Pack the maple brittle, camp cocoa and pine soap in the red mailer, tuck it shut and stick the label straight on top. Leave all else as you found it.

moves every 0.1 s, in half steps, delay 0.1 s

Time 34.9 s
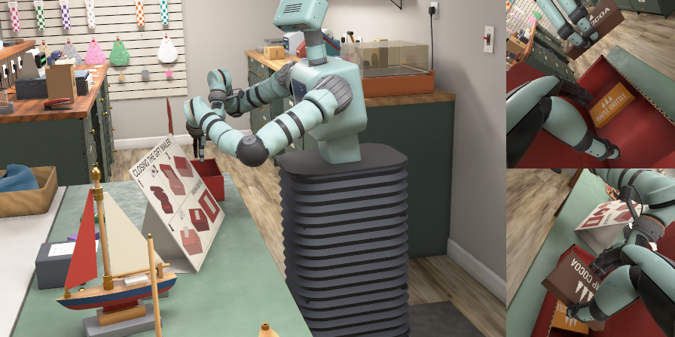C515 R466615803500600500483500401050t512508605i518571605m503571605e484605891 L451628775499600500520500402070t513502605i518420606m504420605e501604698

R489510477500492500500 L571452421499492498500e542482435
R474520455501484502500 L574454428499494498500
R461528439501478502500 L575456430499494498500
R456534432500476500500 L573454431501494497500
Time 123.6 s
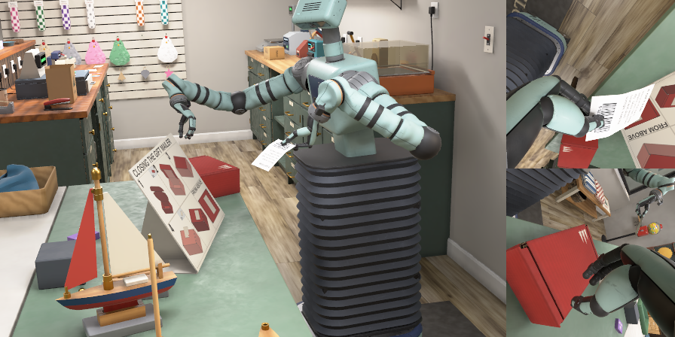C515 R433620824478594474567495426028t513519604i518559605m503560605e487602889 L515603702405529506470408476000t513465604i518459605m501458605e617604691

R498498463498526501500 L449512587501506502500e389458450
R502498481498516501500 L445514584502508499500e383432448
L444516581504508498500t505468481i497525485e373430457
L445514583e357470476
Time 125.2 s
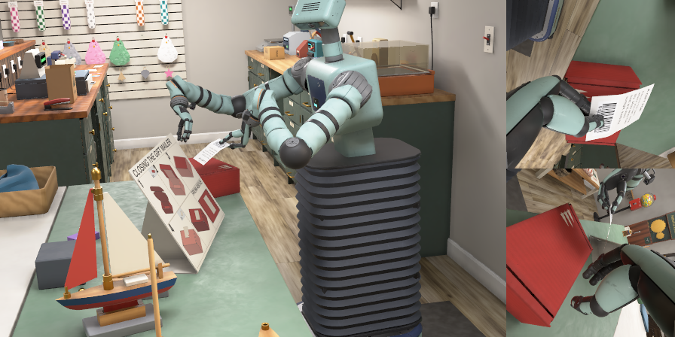C515 R431620816474594478552495415028t513519604i518559605m503560605e487605886 L468618778405526517471406480000t513465604i518459605m502458605e529610708

L466520594501504502500e458518587
L472520589501504502500e465512579
L479518577500504500500e473508569
L491510546
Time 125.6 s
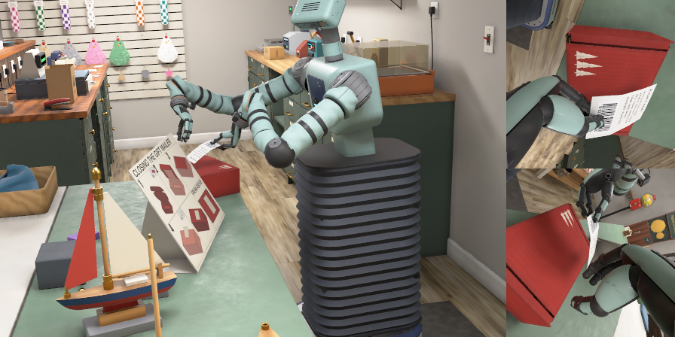C515 R431620817474594478552495415028t513519604i518559605m503560605e487605886 L459623800405525519471406481000t513465604i518459605m505458605e518614729

L503504516500502500500
hold
hold
R516512465 L504510500497498499500
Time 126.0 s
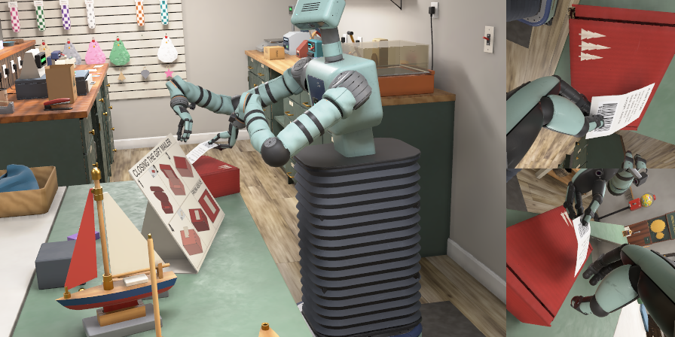C515 R431620817474594478552494415028t513519604i518559605m503560605e487605886 L458624804405525520471406482000t513465604i518459605m505458605e517614731

R528526435501500502500 L504518503495498498500
R533530417 L504522503494496496500
R534530414 L503522501494496496500
R531526431 L503520501496496497500
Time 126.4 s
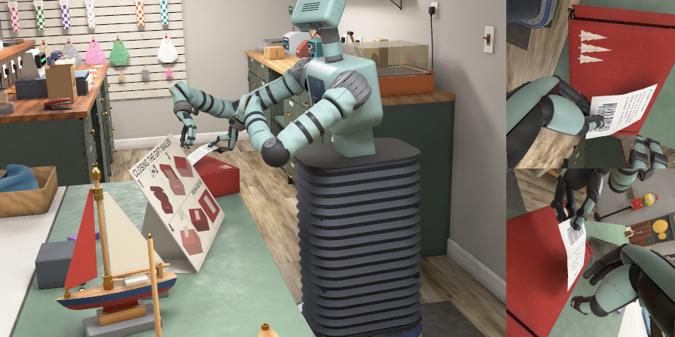C515 R437626802474594479552495415028t513519604i518559605m503560605e487610877 L457628804405527517470406484000t513465604i518459605m505458605e517615733

R525526455 L505516502496498497500
R515530477 L506514504
R505534493 L506512504
R503540501 L505510502
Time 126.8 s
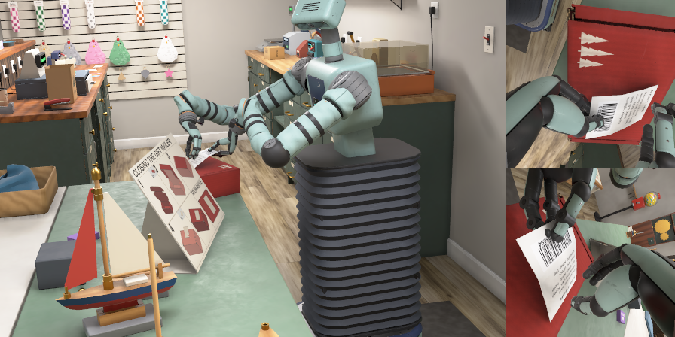C515 R440632794474594479552495415028t513519604i518559605m503560605e489613873 L457631804405529515469406486000t513465604i518459605m505458605e517616733

R503540501 L504508503
R503524501
hold
Lt504469482i497526484
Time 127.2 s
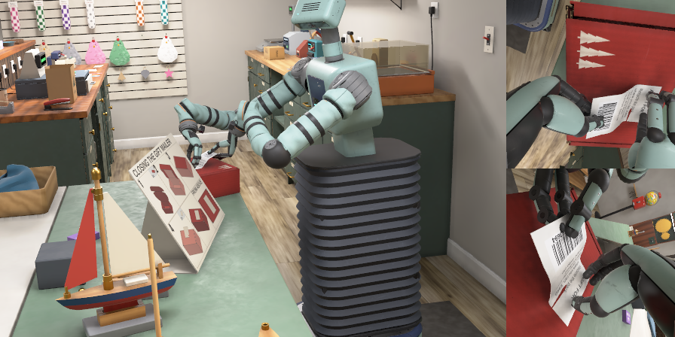C515 R440638794474594479552495415028t512520604i518560605m503560605e490616872 L457633805406529515469406486000t513465604i518458605m505458605e518616734

hold
Lt503475487i498520489m500507496
Rt502499501 Lt501491497i499507497m500502499
Lt500501500i500499500m500499500
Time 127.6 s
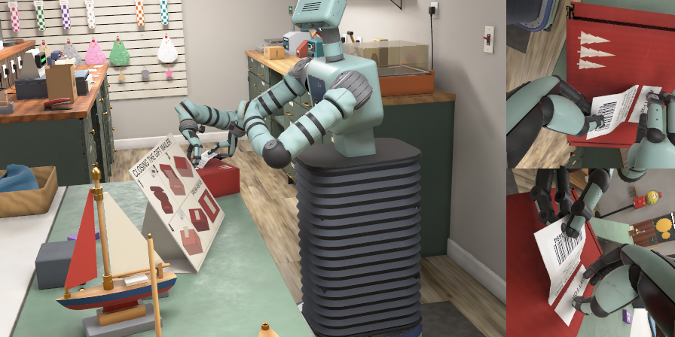C515 R440638794474594479552495415028t512520604i517560605m503560605e490616872 L457633805406529515469406486000t514465604i518458605m505458605e518617734

Lt500501500i500499500m500499500
Ri501499500 Lt500502500i500499500m500498500
Rt503498501 Lt500502500i500498500m500497500
Lt499505500i500492500m500494500
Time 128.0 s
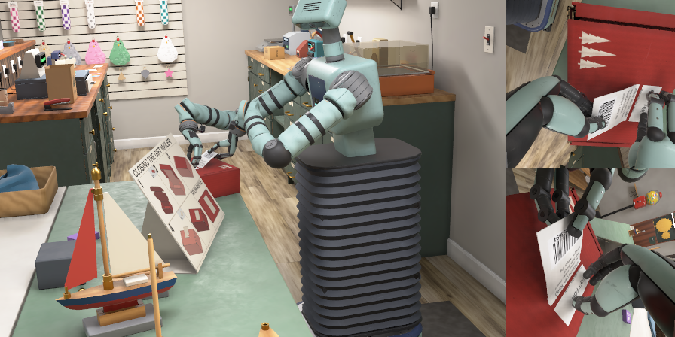C515 R440638794473594479552495415028t512520604i517560605m503560605e490616872 L457633805406529515469406486000t514468605i518456606m505456605e518616734

Lt499507500i500489499m499492500
Lt499505500i500489499
Li500492498m499496500
Li500496499m499498500
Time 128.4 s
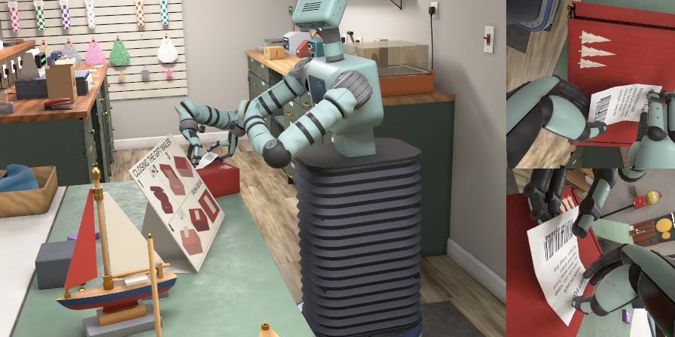C515 R440638794473594479552495415028t512520605i518560605m503560605e490616872 L457633805405529515469406486015t513474605i518445605m504448605e518616734

Li500501500
Rt504497500 Li500504501
hold
hold
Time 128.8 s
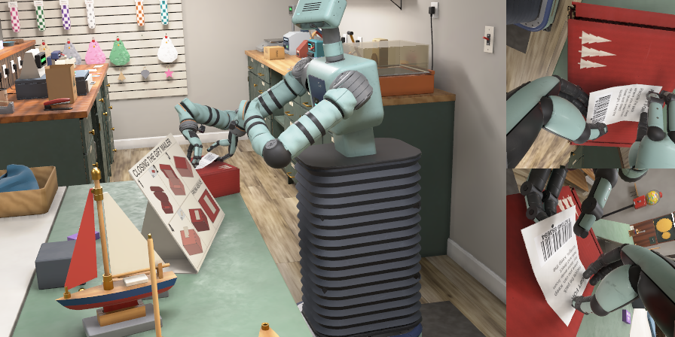C515 R440638793473594479552496415028t512519604i518559605m503560605e490616872 L457633805405529515469406486016t513474605i518445605m503447605e518616734

Rt504498501i500499501
hold
R502510504 L504502500
L504504500i500501500
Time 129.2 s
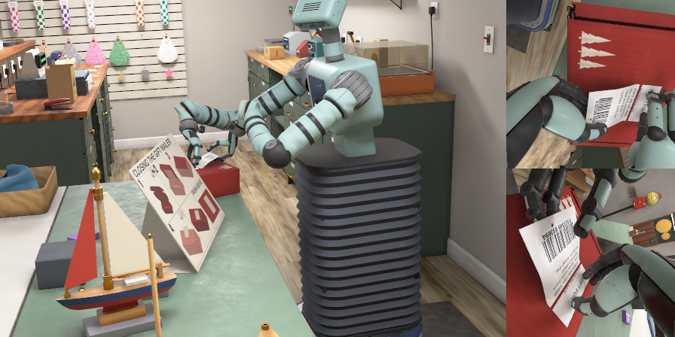C515 R441638793473594478553495415028t512518605i518558606m503560605e490616872 L457633805405529515469406486015t513474605i518446605m503447605e518616734

Ri500501500
hold
Rt505499500
Ri501501500
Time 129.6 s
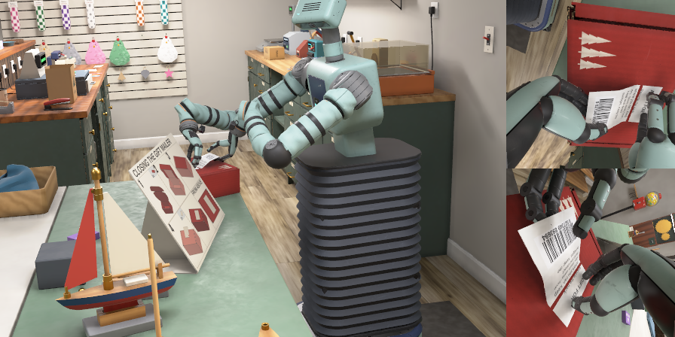C515 R441638793473594478553495415028t512519605i517559606m503560605e490616872 L457633805405529515469406486015t513474605i518447605m503446605e518617733

hold
Ri501501500 L513500500m500501501
L531502500
Rt505498501 L546502502m500501500
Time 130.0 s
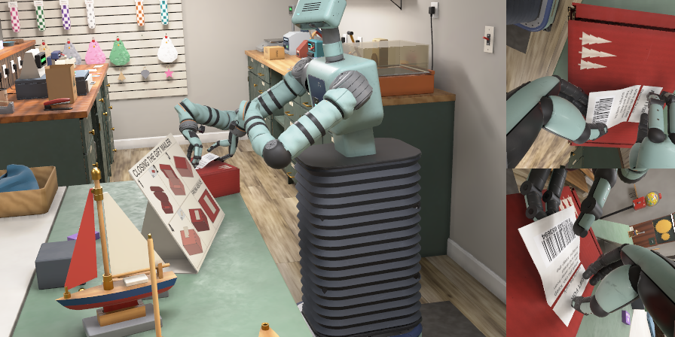C515 R440638793473594478553495415028t512519604i518559605m503560605e490616872 L458633805405529515469406486016t513474605i518446605m503446605e518617733

L552500506
L554506514i500503499m500502498e511514504
Rt501493502 L556514528502502499500e513522514
Rt500494501 L548534530505504502500m500502498
